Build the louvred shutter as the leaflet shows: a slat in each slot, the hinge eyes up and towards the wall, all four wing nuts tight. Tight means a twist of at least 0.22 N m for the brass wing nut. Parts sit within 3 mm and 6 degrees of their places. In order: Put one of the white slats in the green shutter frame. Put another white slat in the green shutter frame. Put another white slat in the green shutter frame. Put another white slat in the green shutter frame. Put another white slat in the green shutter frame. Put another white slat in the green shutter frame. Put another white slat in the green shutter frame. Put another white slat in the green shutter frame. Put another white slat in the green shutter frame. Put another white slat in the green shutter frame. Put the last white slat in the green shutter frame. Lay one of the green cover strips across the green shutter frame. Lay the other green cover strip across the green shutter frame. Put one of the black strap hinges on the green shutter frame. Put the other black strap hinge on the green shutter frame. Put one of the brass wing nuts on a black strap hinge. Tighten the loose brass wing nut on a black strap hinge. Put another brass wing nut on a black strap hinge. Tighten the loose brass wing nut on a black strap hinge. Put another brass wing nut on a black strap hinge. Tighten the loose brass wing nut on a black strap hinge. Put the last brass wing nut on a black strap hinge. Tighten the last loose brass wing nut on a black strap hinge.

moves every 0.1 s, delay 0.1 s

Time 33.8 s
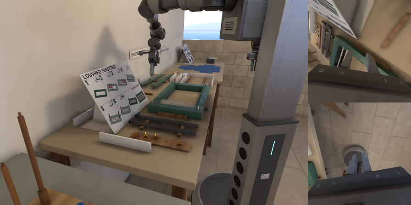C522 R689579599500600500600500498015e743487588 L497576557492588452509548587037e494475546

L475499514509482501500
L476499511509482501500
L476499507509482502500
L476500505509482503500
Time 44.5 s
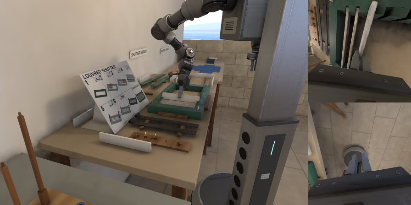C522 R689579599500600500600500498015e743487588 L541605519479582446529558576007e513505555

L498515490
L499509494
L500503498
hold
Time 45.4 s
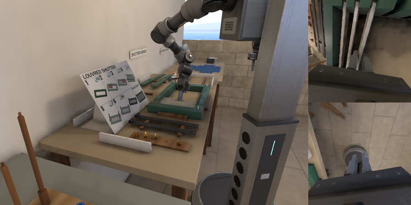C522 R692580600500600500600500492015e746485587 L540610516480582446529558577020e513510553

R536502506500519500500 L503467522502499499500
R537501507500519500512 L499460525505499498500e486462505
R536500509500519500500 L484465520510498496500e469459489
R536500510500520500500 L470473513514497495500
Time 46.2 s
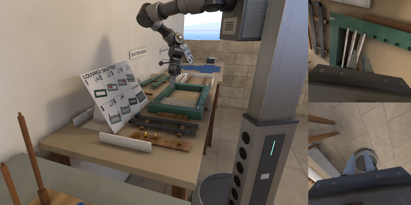C522 R720580607500600499582500443027e763483574 L527589528490594468529534590015e489486537

R536501507500520499500 L461481512518497495500e467480420
R536502507500519500500 L464482511517497496500e478484426
R535502508500519500500 L472486508513498497500
R535501508500519500500 L481492505509498498500
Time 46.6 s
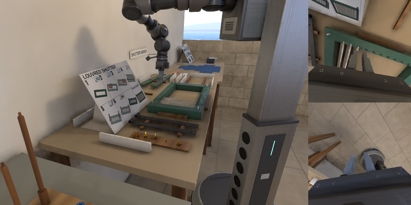C522 R734581610500600500563500422027e768483569 L511582533498600492527508596015e475478505

R535500509500519500500 L490497503504499499500
R537500509500519500500
R535500509500519500500
R533500509500518499500
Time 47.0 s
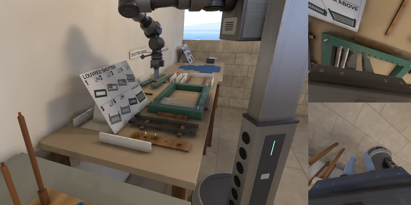C522 R749581613500600500540500408027e771483565 L506579534500600500525500597015e474477495

R527500507500515499500e500498500
R519500505501511500500e500496502
R510500503501506500500e500497501
Re500500501
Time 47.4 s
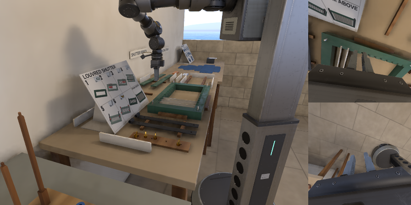C522 R760581617500600500520500402027e771482565 L506579534500600500525500597015e474476495

hold
hold
L500499500 B502500503
B506500513
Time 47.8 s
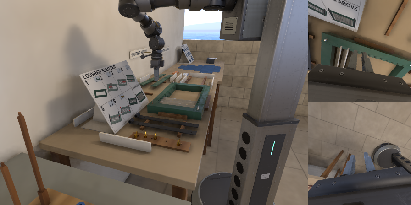C522 R760581617500600500518500402027e771482565 L506580534500600500525500597015e474476495

B512500527
R498500503 L499501501 B519501540
L498502501 B524501551
R496500503 B528502560
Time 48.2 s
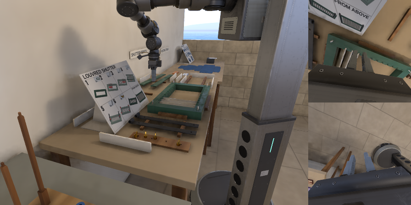C522 R746581635500600501527501404027e763482580 L500579527500600500516500599015e472476488

R498500501 B532502567
L499500498 B534502572
B534502571
R499499499 B534502571
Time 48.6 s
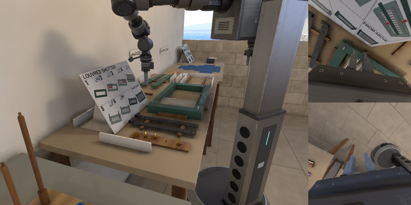C522 R707581668500600500547500411027e737482617 L489579512500600500495500600015e470476467

B532502567
B528502561
B523501550
R502499498 L501499499 B518501537
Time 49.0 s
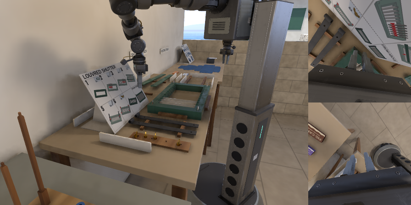C522 R664581692500600500563500423027e702482648 L482580495500600500475500597015e473476447

B512501525
R504500499 B506500513
R504500499 L502499501 B502500509
B503500518
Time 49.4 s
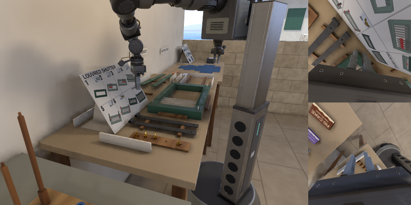C522 R650581697500600500568500427027e687482659 L480580490500600500469500595015e475476439

R499500500 B505501534
L498501499 B507501548
R495499500 L497502499 B509501558
B510501565
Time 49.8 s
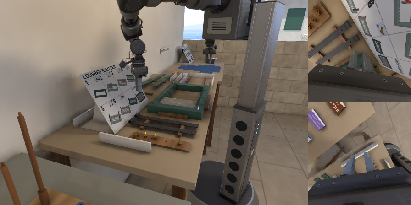C522 R627581701499600500576500435027e672482666 L483579476500600500458500591015e481476428

R499499499 L500500499 B510501569
B511501569
L502499499 B510501566
B509501560
